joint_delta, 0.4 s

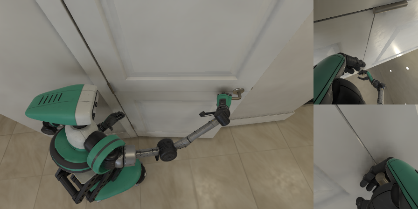R joints 89 41 -5 50 -116 67 119, 778 -497 889, 52 -8 -85, 74 53 41, 19, tips 15 30 124, 21 64 125, 4 64 125, -12 62 122, -29 69 109. L joints -18 33 -45 139 15 34 77, 287 -34 834, 13 -84 52, -97 -22 -11, 96, tips 15 12 123, 21 -106 124, 4 -106 125, -13 -107 122, -28 -104 102. Torso joints 67. Camera 182 -545 1738, 34 36 -87, 64 -77 -7

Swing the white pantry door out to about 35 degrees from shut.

R304594612704535514617481t504534485i499481493m500490496r500496500l501498500 L501500499498500501500500t500500500i500500500m500500500l500500500
